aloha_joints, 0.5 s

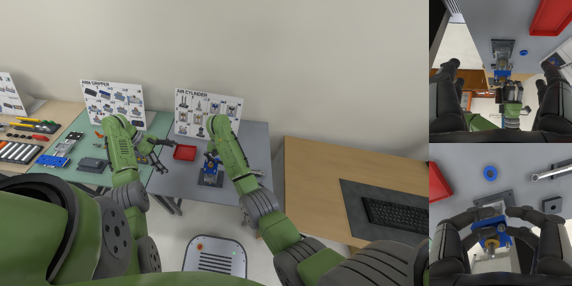R joints -31 9 44 53 129 135 -95, 500 54 151, 0 0 -100, -26 -97 0, 13, tips 18 -15 131, 18 15 131, -18 15 131, -18 -15 130. L joints 34 -11 76 35 142 165 -97, 449 281 201, 0 -65 -76, 100 0 0, 126, tips 18 74 147, 18 -74 147, -18 -74 147, -18 74 147. Torso joints 821. Base. Camera 106 13 838, 58 8 -81, 14 -99 0
[0.586, -0.198, 1.323, 0.604, 2.481, 2.882, -1.685, 1.00, 0.018, 0.074, 0.147, 0.018, -0.074, 0.147, -0.018, -0.074, 0.147, -0.018, 0.074, 0.147, -0.539, 0.162, 0.774, 0.925, 2.259, 2.362, -1.654, 0.11, 0.018, -0.015, 0.131, 0.018, 0.015, 0.131, -0.018, 0.015, 0.131, -0.018, -0.015, 0.130, 0.821, 0.000, 0.000, 0.000]

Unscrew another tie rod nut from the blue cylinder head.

[0.586, -0.198, 1.323, 0.605, 2.481, 2.882, -1.684, 1.00, 0.018, 0.074, 0.147, 0.018, -0.074, 0.147, -0.018, -0.074, 0.147, -0.018, 0.074, 0.147, -0.532, 0.156, 0.731, 0.999, 2.223, 2.411, -1.271, 0.12, 0.018, -0.015, 0.131, 0.018, 0.016, 0.131, -0.018, 0.016, 0.131, -0.018, -0.016, 0.131, 0.821, 0.000, 0.000, 0.000]
